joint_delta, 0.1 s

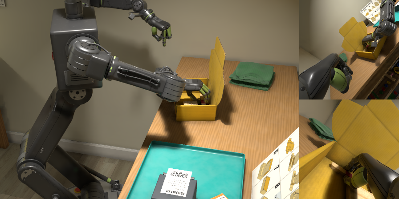R joints 69 11 -106 94 3 -92 110, 537 -2 865, 46 -9 -88, 87 -17 47, 19, tips 14 29 123, 21 64 126, 4 64 125, -12 63 122, -27 62 109. L joints 58 90 -62 119 107 -37 -25, 425 297 1022, 19 -18 -97, -70 67 -26, 0, tips 21 -44 81, 18 -48 125, 6 -43 74, -10 -40 67, -22 -38 60. Torso joints 445. Base. Camera 67 -1422 1732, 14 85 -50, 98 -17 -2

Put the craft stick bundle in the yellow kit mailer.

R508504510518508487489509t499491501i500501500m500502500r500501500l500501500 Lt500500500i500500500m500500500r500500500l500500500 B500500500
